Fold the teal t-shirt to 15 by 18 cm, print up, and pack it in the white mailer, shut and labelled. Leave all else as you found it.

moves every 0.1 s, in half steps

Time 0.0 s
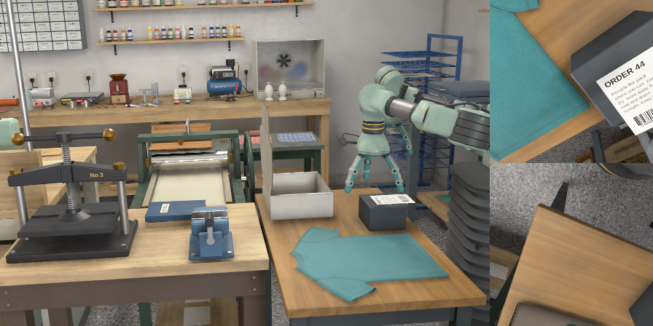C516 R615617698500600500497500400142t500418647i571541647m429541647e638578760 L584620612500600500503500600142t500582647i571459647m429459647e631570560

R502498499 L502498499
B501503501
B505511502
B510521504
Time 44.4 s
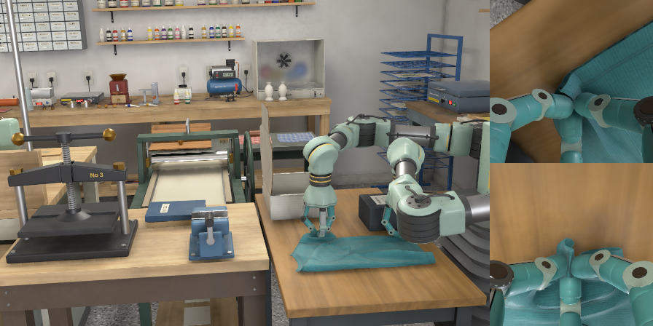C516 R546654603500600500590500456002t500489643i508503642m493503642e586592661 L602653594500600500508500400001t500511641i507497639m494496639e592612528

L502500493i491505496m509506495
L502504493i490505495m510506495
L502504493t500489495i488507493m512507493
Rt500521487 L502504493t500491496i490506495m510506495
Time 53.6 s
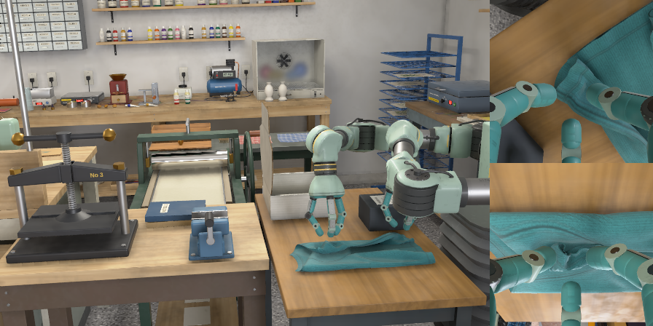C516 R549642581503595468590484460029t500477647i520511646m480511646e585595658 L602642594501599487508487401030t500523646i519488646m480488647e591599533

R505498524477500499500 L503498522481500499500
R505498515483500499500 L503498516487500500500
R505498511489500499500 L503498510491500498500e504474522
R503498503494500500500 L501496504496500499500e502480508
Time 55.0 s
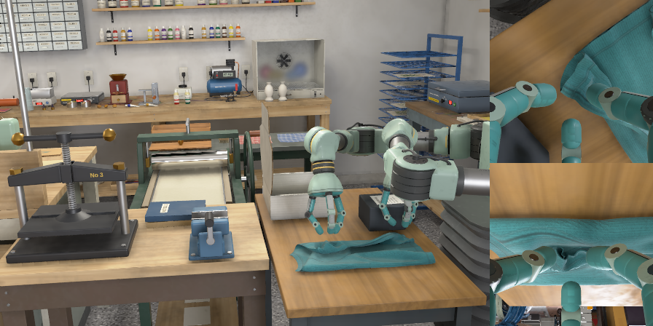C516 R550642584503590458590479462029t500477647i520511646m480511646e588601666 L602643597502598479508479403030t500523646i520488646m480488647e592593541

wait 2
R504502499 L500502500i500501500m502501500
R503508497 L498508501t500492497i491506496m510506495
R503516497 L495518504t500497500i498502500m503502500
R503520495 L493524504t500494498i493504497m508504497
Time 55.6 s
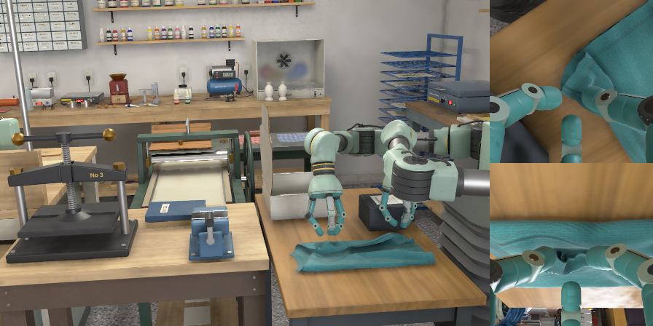C516 R550643584503590458590479462029t500477647i520511646m480511646e588602666 L602644597502598479508479403019t500518645i515492645m486492644e592594541

R503524495 L489530505t500486494i482510490m518510490
R502524493502500499500 L489530505t500498500i497502499m503502499
R504520493 L491526505t500494498i492505496m508505496
R503514491 L496518501t500508505i509494506m490493506
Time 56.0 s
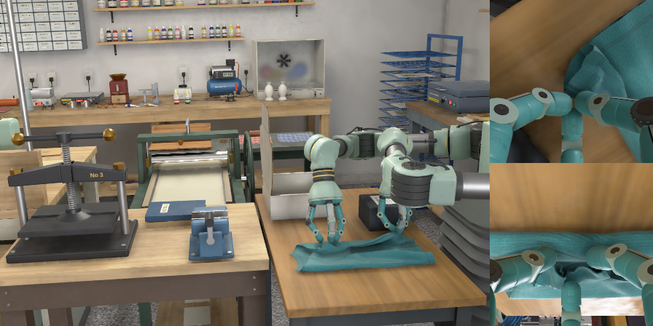C516 R550648583504591458590479462029t500477647i520511646m480511646e587604665 L599649598502598479508479403003t500512643i508496642m493497642e592597541

R503508489 L499508498t500507503i509494505
R502502487 L500502494
R504498484 L502498487
R505498482 L503496482
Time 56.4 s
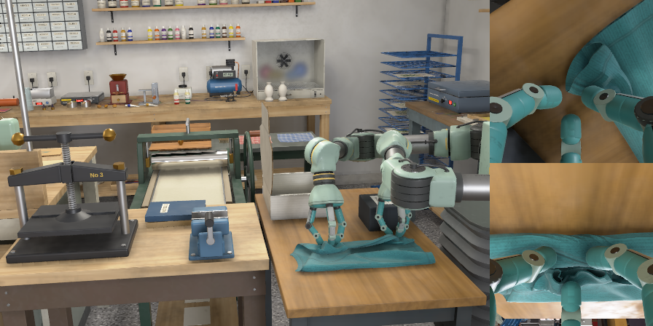C516 R550649581504591458590479462029t500477646i520511646m480511646e587605663 L599651598502598479508479403021t500519646i516491646m485491647e592598541

R504496478 L506496477m499500500
R505496474 L505496475
R504496472 L505496474
R505498469 L505496475
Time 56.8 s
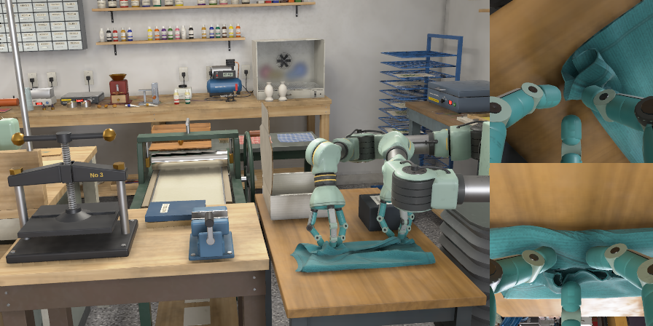C516 R550649577504591458590479462029t500477647i520511646m480511646e586605660 L599651594502598479508479403022t500519646i516491646m484491647e591598537

R505498469e493512471 L506496477
R505498467e493510469 L506496477
R505498467 L504496478
R503496468 L504496478
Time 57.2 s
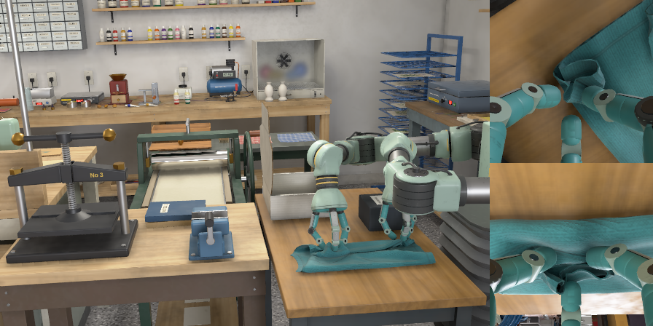C516 R551649572504591458590479462029t500477647i520511646m480511646e585606656 L600650590502598479508479403022t500519646i516491646m484491647e591599534

R503496470 L506496477
R504496472 L506496477
R504498472 L506496479
R503498474 L506496479
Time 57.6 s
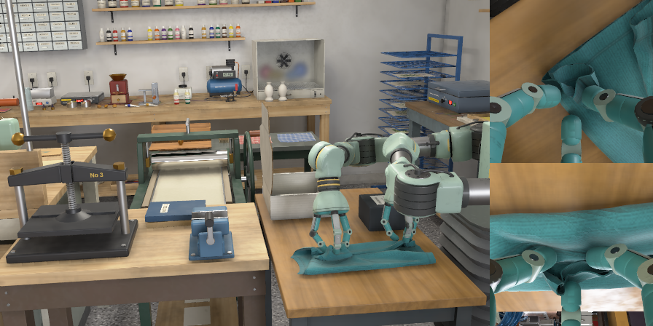C516 R551649567504591458590479462029t500477647i520511646m480511646e584606652 L601650587502598479508479403022t500519646i516491646m484491647e591598530

R503498474 L506496479
R503498474 L506498479
R503498474 L507498481
R503498474 L506498479
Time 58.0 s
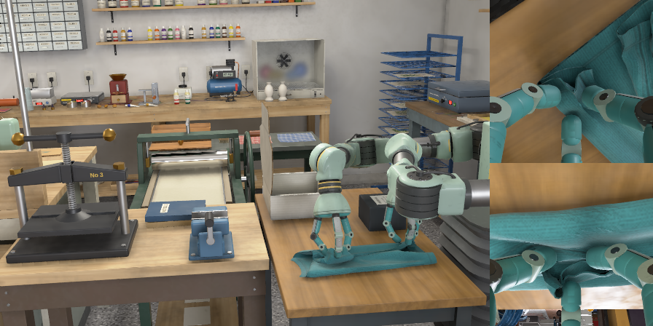C516 R551649563504591458590479462029t500477647i520511646m480511646e584606648 L601650584502598479508479403022t500519646i516491646m484491647e591599527

R503498474 L504498480
R503498474 L505500482
R501498477 L505500482
R501498477 L506500484
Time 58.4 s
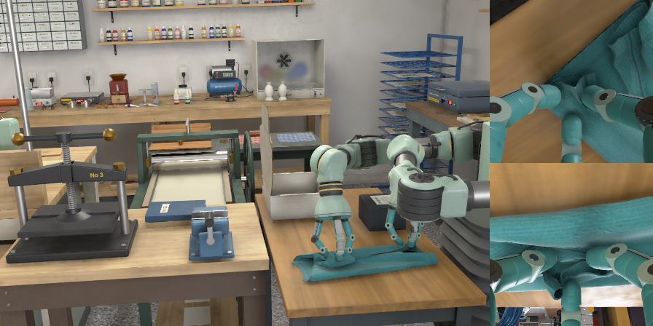C516 R551649559504591458590479462029t500477646i520511646m480511646e583605644 L602650580502598479508479403022t500519646i516491646m484491647e591599524

R502498479 L506498484
R504496480 L506498484
R503496482 L506498486
R504496484 L504498486
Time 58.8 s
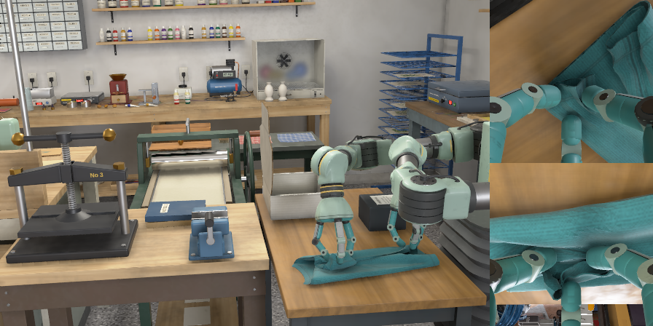C516 R551649555504591458590479462029t500477646i520511646m480511646e583605641 L603650578502598479508479403022t500519646i516491646m484491647e591599521

R502494487 L503492489
R502488487 L503486489
R502478487 L503476491
R505470488 L503468491
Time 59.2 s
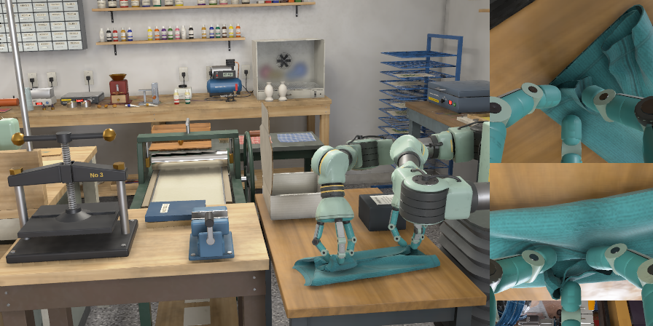C516 R551648553504591458590479462029t500477647i520511646m480511646e583604638 L603649576502598479508479403022t500519646i516491646m484491647e592598520

R505466490 L502462491
R504464493 L502462493
R502470493 L503468495
R501476496 L501476496
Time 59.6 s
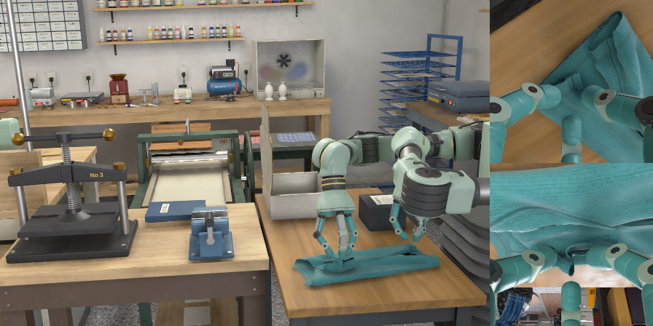C516 R551642551504591458590479462029t500477647i520511646m480511646e583601637 L603643574502598479508479402022t500519646i516491646m484491647e592593519

R503486497 L501486498
hold
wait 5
R502498501 L502498501
hold
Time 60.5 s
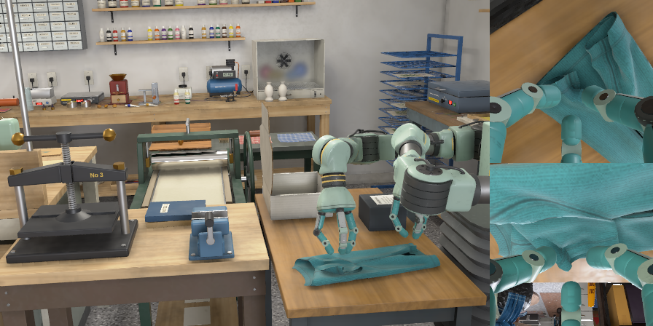C516 R552641551504591458590479462029t500477647i520511646m480511646e583600636 L603641574502598479508479403022t500519646i516491646m484491647e592592518

hold
R503494503502500501500t500493500i506504500m494504500
R504490505504500501500
R502482508509500502500m495503500
R503476511513500500500
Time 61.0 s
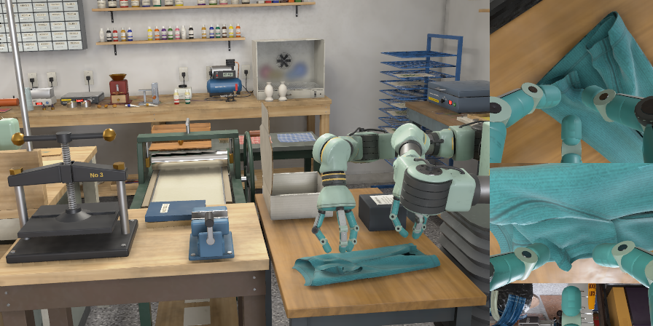C516 R552640552503592460590480461042t500471647i525515646m475514647e583598636 L603641574502598479508479403022t500519646i516491646m484491647e592592519

R505468515517500501500
R506462519521500502500
R506458521523500501500
R504456522526500503500
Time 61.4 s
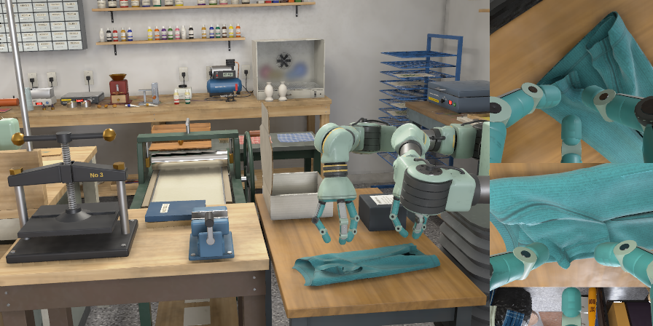C516 R552634555502596471590485459043t500470647i526515646m474515647e583589634 L603641574502598479508479403022t500519646i516491646m484491647e592592519

R504456522526500503500
R504454522526500503500
R505456524525500501500
R506458521525500501500
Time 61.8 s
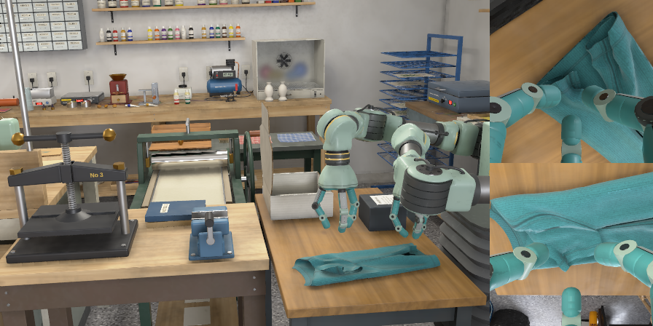C516 R552627559501599486590493458043t500470647i526515646m474515647e585579629 L603641574502598479508479403022t500519646i516491646m484491647e592592519

R506464519521500502500
R507470515520500502500
R504476513513500502500
R503482510511500501500
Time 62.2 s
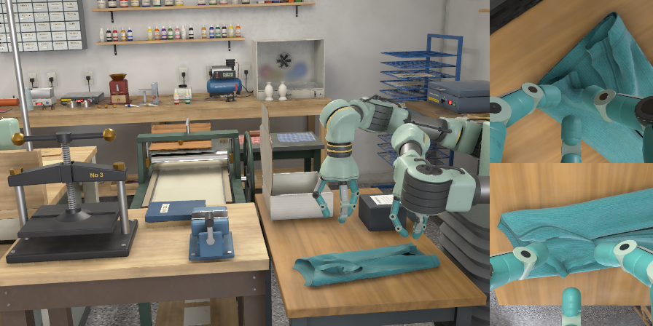C516 R553622563500600498590499457043t500470647i526515646m474515647e587572625 L603641574502598479508479403022t500519646i516491646m484491647e592592519

hold
hold
hold
R503500497t500504500i497498500m503498500
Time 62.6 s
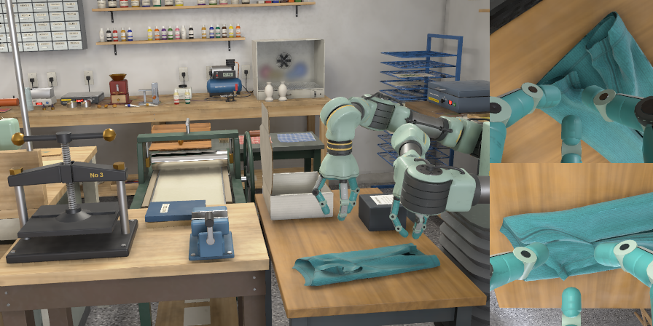C516 R552621563500600500590500457043t500470647i526515646m474515647e588570624 L603641574502598479508479403022t500519646i516491646m484491647e592592518

R502504491t500504499i496497499m505497499
R501512483t500513495i484491493m516491493
R501518475t500503499i497498499m503498499
R500526465t500509497i489494496m511494495
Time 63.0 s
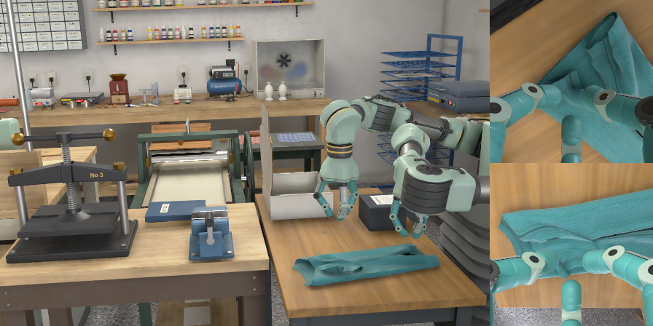C516 R552623561500600500590500457021t500480644i516509643m485509643e588571621 L603641574502598479508479403022t500519646i516491646m484491647e592592518

R500530458t500494503i507504504m493504504
R497536455
R496538453
R498540452
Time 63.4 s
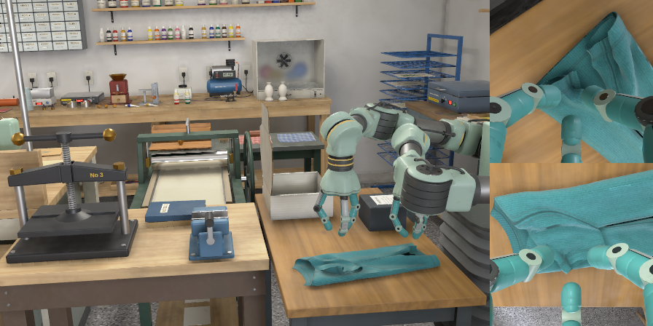C516 R551629553500600500590500457034t500475646i521513646m479512647e589576613 L603641574502598479508479403022t500519646i516491646m484491647e592592518

R499538456
R499528469
R499516484
hold
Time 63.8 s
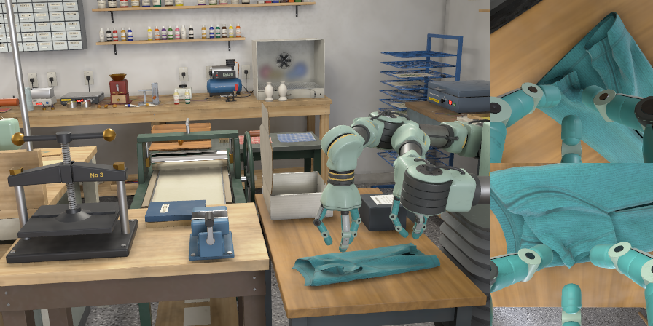C516 R551635547500600500590500457036t500474647i522513647m478513647e590580606 L603641574502598479508479403022t500519646i516491646m484491647e592592519

hold
hold
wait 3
R505496503
hold
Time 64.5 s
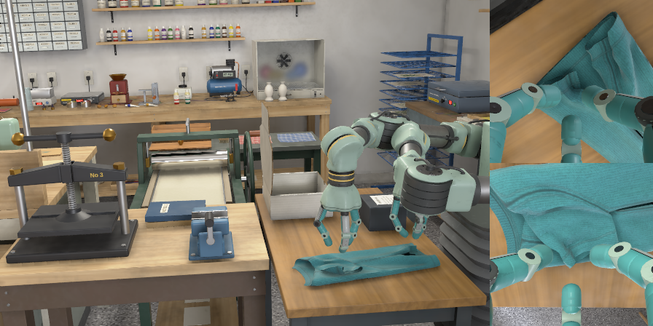C516 R551635547500600500590500457036t500474647i522513647m478513647e590580606 L603641574502598479508479403022t500519646i516491646m484491647e592592518

hold
hold
R503498503 L503496497t500505500i504498500m496498500
L503494491502500501500t500509500i508495500m492495500
L505490482
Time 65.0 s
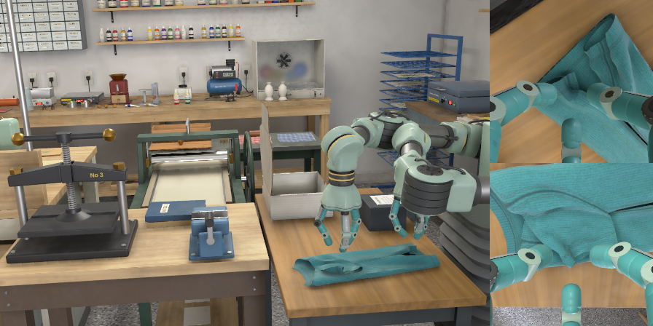C516 R551635547500600500590500457036t500474647i522513647m478513647e590580606 L603641573501598480508480402034t500525646i521488646m479488647e592592518

L504488472504500501500
R504500499 L505484463506500500500m498499500
R503502497 L507482454506500500500
R502508493 L509480447508500500500
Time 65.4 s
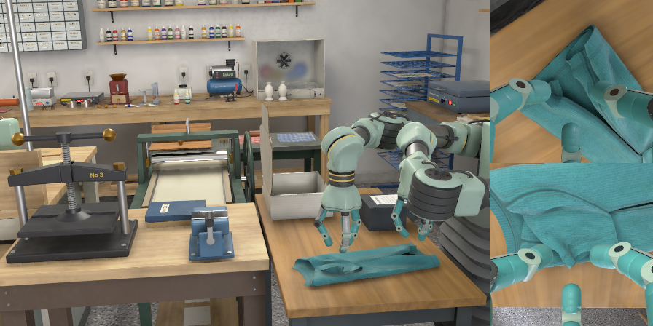C516 R551635546500600500590500457036t500474647i522513647m478513647e590580606 L604639567501599483508483402040t500528646i524486646m476486647e593592510

R502512491500502500500 L509478441509500502500
R501516489 L508476437509500502500
R501520489 L508476435509500502500
R503522489 L508476435508500500500
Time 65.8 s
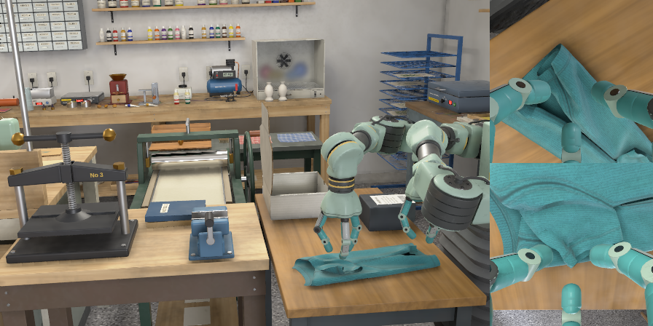C516 R551639544500600500590500457036t500474647i522513647m478513647e590582603 L605635556500599489508489401040t500528646i524486646m476486647e597592497

R503524489 L509476434510500499500
R502522491 L508476437508500500500
R502522493 L509476439509500502500
R501524496 L508478443509500502500
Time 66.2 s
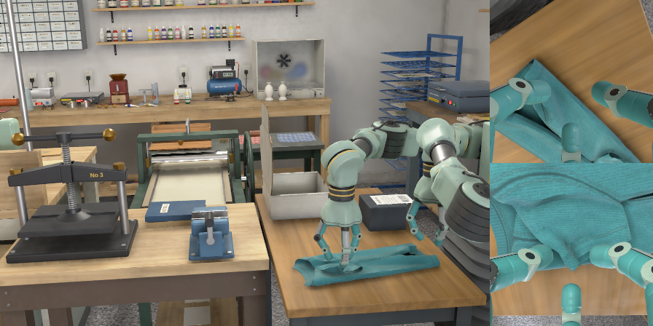C516 R551643542500600500590500457036t500474647i522513647m478513647e591585601 L606631545500600495508495400040t500528646i524486646m476486647e604591483

R501524498 L507480448508500500500
R502526499 L508482456506500500500
R504526501 L505484463504500501500
R504524501 L505488474
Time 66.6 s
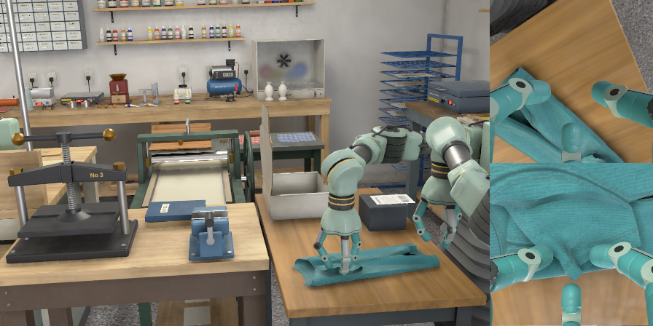C516 R550648541500600500590500457036t500474647i522513647m478513647e591588600 L607629537499600499508499400040t500528646i524486646m476486647e611591472

R502516501 L503492482502500499500
R502508501 L504494493
hold
hold
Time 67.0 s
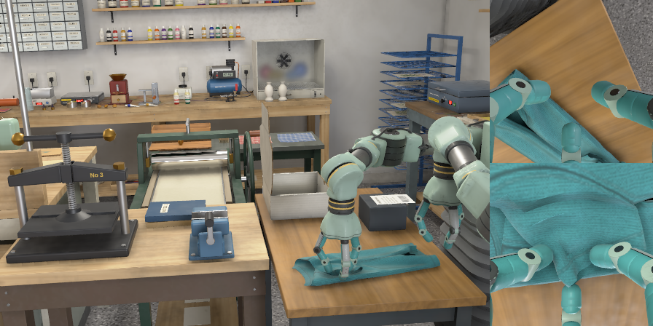C516 R550650541500600500590500457036t500474647i522513647m478513647e591590599 L608628535500600500508500400040t500528646i524486646m476486647e613591469

hold
Rt500505500i496497500m505497500
R503498503499500498500
Rt500505500i495497500m505497500
Rt500505500i495498500m505497500
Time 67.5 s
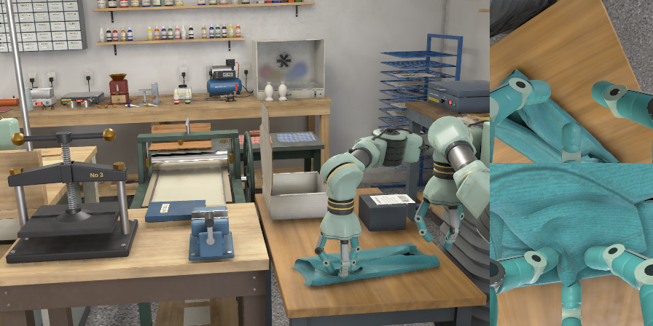C516 R550650541501600500590499457025t500479647i518510647m483510647e591590599 L608628535500600500508500400040t500528646i524486646m476486647e613591469

Rt500505500i495498500m505497500
Rt500505500i495497500m505497500
Rt500505500i495497500m505497500
Rt500505500i495497500m506497500
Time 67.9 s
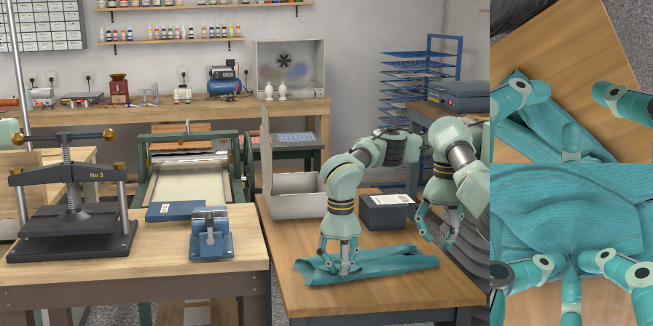C516 R550650541501600500590499457012t500486647i512507647m489507647e591590599 L608628535500600500508500400040t500528646i524486646m476486647e613591469

Rt500505500i495497500m506497499
Rt500505500i495497499m506496499
Rt500505500i495497499m506496499
Rt500506499i494497499
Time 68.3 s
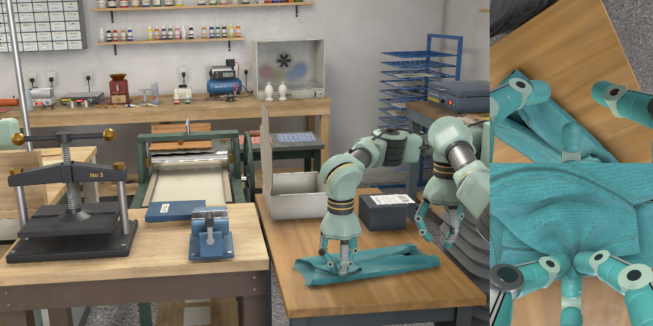C516 R550650541501600500590499457004t500490648i510505648m492505648e591590599 L608628535500600500508500400040t500528646i524486646m476486647e613591469

Rt500507499m503498499
Rt500503498i492496498
Rt500509495i489494493m512493493
Rt500520488i476486482m526485481
Rt500529480i466481469m536480468
Rt500531478i464479466m538478464
Rm537479465
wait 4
R504498505
hold
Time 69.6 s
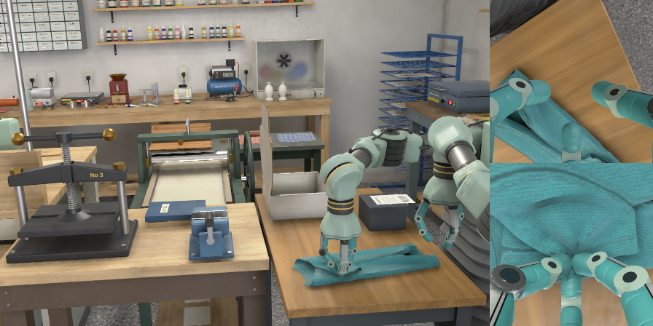C516 R550650541501600500590499457001t500491647i508504648m493504648e591590599 L608628535500600500508500400040t500528646i524486646m476486647e613591469

hold
hold
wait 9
Le499508502
L501498504
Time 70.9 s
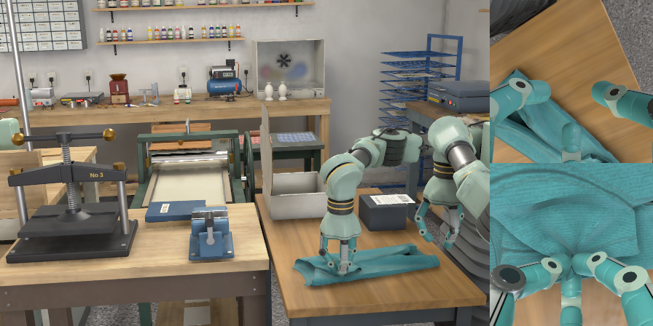C516 R550650541501600500590499457001t500491647i508504648m493504648e591590599 L608628535500600500508500400040t500528646i524486646m476486647e613591469

hold
L503496503
L503496503
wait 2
R504494505
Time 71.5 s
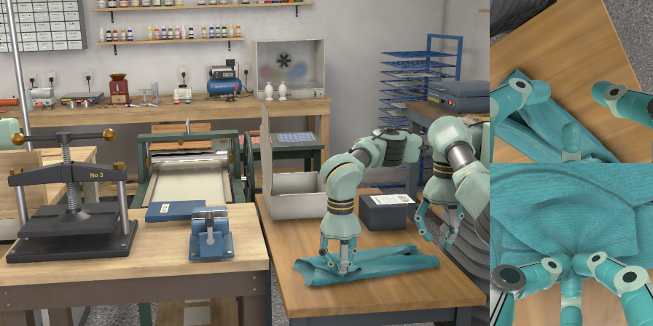C516 R550650541501600500590499457001t500491647i508504648m493504648e591590599 L607628535500600500508500400040t500528646i524486646m476486647e613591470

R504490505
R503482510501500502500
R503474510
R502468514
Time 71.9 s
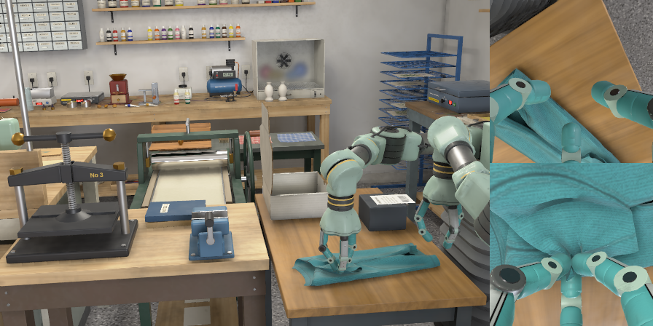C516 R550647542500600500590500457001t500491647i508504648m493504648e591589600 L607628535500600500508500400040t500528646i524486646m476486647e613591470

R500464515
R501464516
R499466519
R501466523
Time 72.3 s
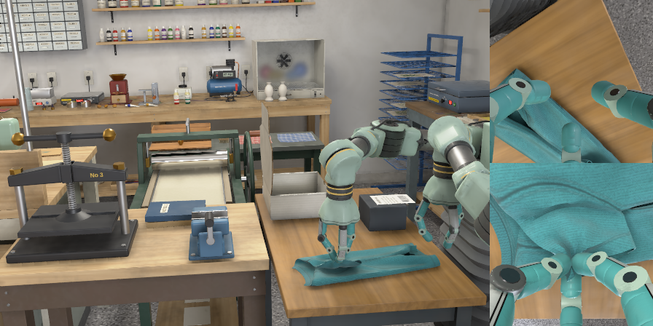C516 R550641545500600500590500457001t500491647i508504648m493504648e590585602 L607628535500600500508500400040t500528646i524486646m476486647e613591470

R500468527
R497466532
R495464537
R494466542
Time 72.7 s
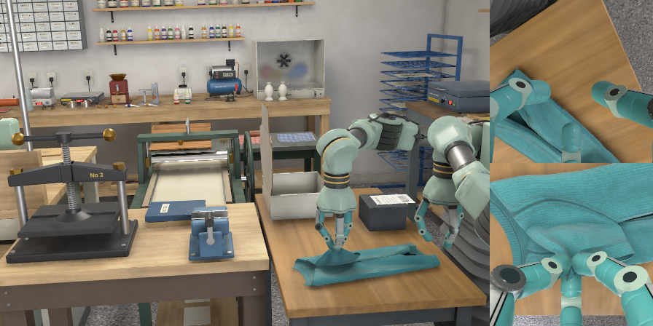C516 R548636550500600500590500457001t500492647i508504648m493504648e589581607 L607628535500600500508500400040t500528646i524486646m476486647e613591470

R492468544
R493472546
R493476546
R494482543
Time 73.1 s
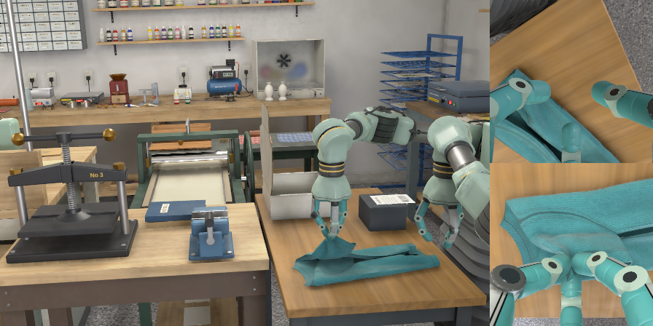C516 R547632557500600500590500457001t500492647i508504648m493504648e588578614 L607628535500600500508500400040t500528646i524486646m476486647e613592470

R494486543
R493488546t500530479
R492490548
R492490548
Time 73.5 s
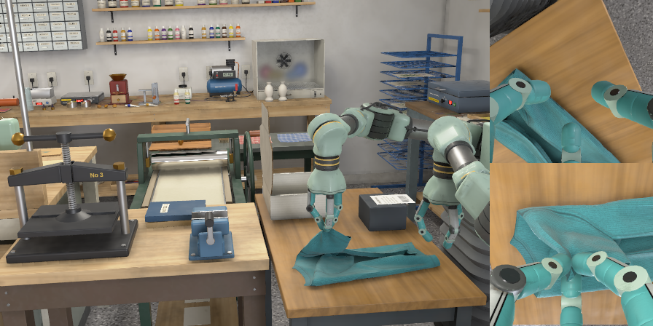C516 R545630565500600500590500457001t500492647i508504648m493504648e587576621 L607628535500600500508500400040t500528646i524486646m476486647e613592470

R493490546e493508533
R494492542e494508529
R495494537e497504526
R498496528e499502517
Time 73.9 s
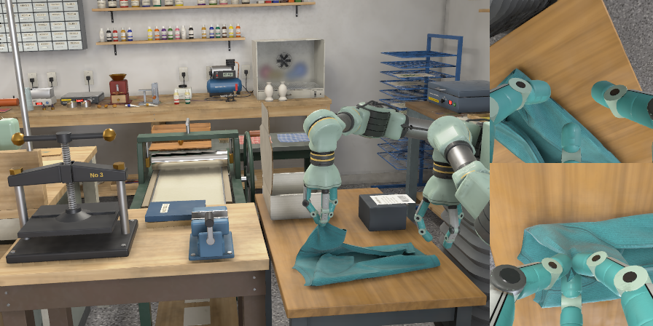C516 R543629571500600500590500457001t500492647i508504648m493504648e586576627 L607628535500600500508500400040t500528646i524486646m476486647e613591470

R500494521e502498512
R502496512e501500504
Re502500499
hold
hold
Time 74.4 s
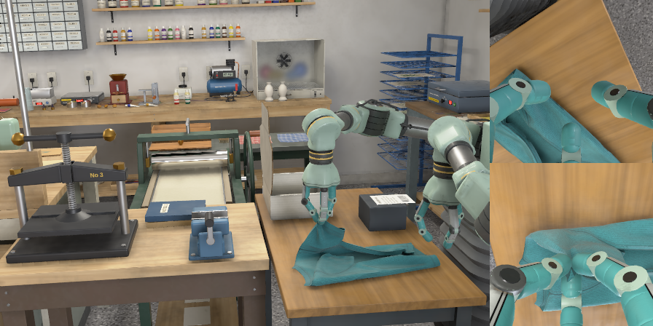C516 R543629573500600500590500457001t500492647i508504648m493504648e586576629 L607628535500600500508500400040t500528646i524486646m476486647e613591470

hold
hold
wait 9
R504498499
R504498493
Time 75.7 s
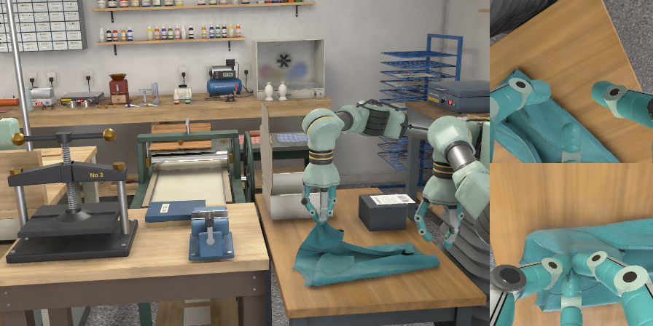C516 R543629573500600500590500457001t500492647i508504648m493504648e586576629 L607628535500600500508500400040t500528646i524486646m476486647e613591470

R507500483
R509500474498498501500
R511502467
R510504465
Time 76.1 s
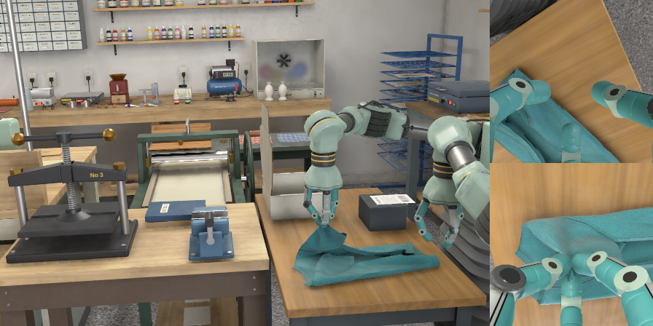C516 R544630568500600500590500457001t500492647i508504648m493504648e586576626 L607628535500600500508500400040t500528646i524486646m476486647e613591470

R510506465
R510506465
R511508467
R512510469
